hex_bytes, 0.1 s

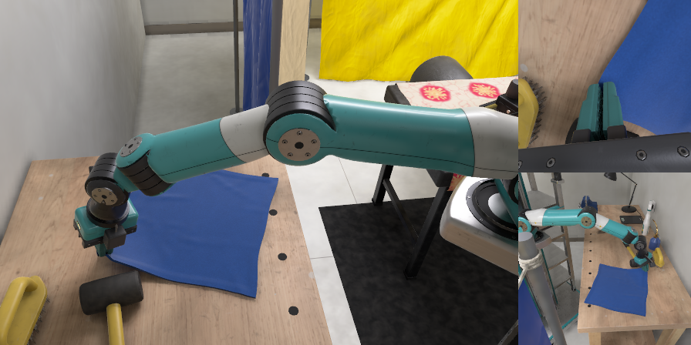R -282 667 517, -30 95 6, 78 21 59, 3. Camera 944, 1 68 73, 100 -2 0

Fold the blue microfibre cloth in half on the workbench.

7D184672E7CC82A8FEFAA
